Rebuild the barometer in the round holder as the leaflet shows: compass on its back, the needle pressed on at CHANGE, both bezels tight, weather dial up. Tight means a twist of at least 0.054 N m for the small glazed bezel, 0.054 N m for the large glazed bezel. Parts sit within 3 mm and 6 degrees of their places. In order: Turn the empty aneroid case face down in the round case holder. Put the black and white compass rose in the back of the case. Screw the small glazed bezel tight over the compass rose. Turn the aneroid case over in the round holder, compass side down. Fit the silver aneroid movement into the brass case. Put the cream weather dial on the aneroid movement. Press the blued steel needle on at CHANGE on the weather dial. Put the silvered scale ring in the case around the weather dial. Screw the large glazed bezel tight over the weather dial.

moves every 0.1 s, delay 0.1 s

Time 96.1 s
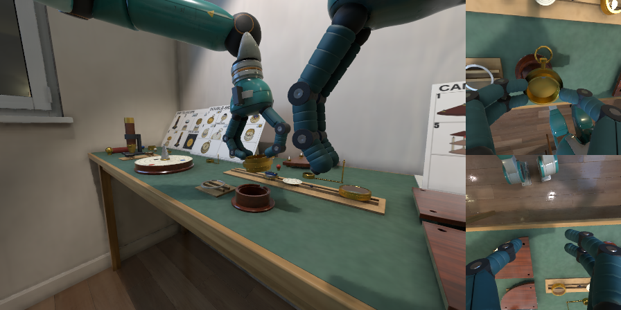C509 R526505278500600500427500568063t500460645i512539646m488539647e597444254 L511519333507600494572491432040t500529630i512472631m488472631e437440334

L497508500505499505500
hold
hold
hold
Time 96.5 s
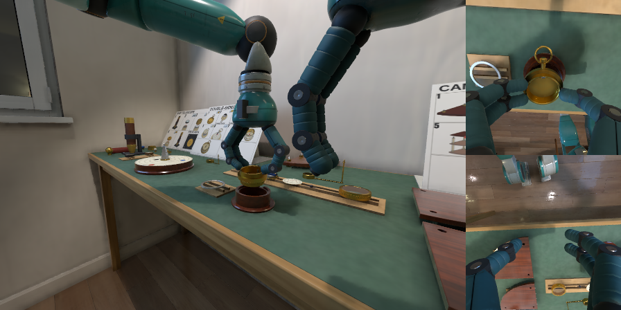C509 R526505278500600500426500568063t500459645i512539646m488539647e597444254 L510522334500600500574500432040t500529630i512472631m488472631e440440335

hold
L501505500497501501500
L502510500493502502500
L502514500493502502500
L501515499494501502500
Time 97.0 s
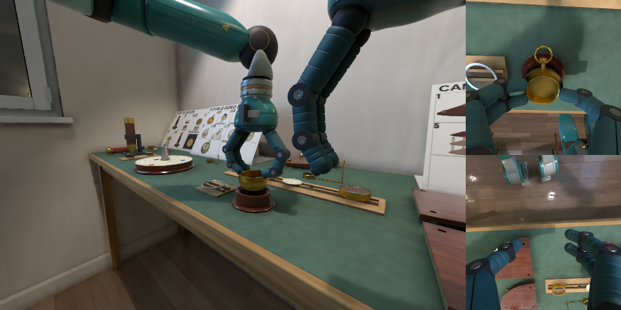C509 R526505278500600500426500568063t500460645i512539646m488539647e597444254 L511526334498600493572497431040t500529630i512472631m488472631e442443336

L500512499
L500508499
L500504500500500500500
hold
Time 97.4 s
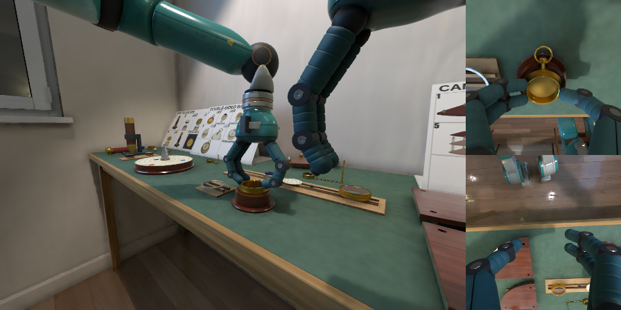C509 R526505278500600500426500568063t500460645i512539646m488539647e597444254 L511529333497599490572496431040t500529630i512472631m488472631e444445337

hold
Lt500493497i500506498m500505498
Lt500500501i500501500m500501500
Lt500502500i500498500m500498500
Lt500503500i500497500m500497500
Lt500505500i500495501m500495500
Lt500506503i500493505m500493504
Lt500505504i500495504
